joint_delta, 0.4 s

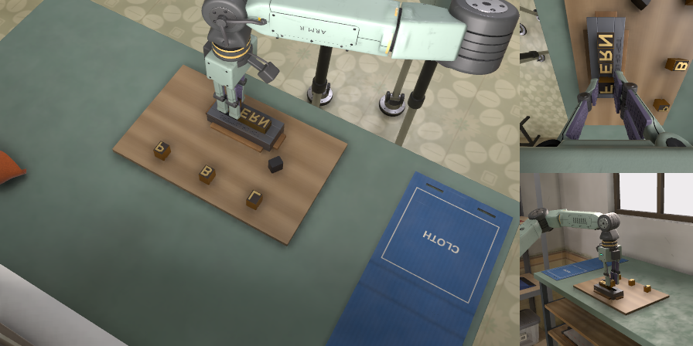R joints -17 111 83 109 68 89 -163, 570 -296 78, 0 0 -100, 94 -34 0, 23. Torso joints 565. Camera 1175 -147 926, -48 -8 -88, -18 98 1

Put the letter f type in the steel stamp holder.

R500498503501503497500495
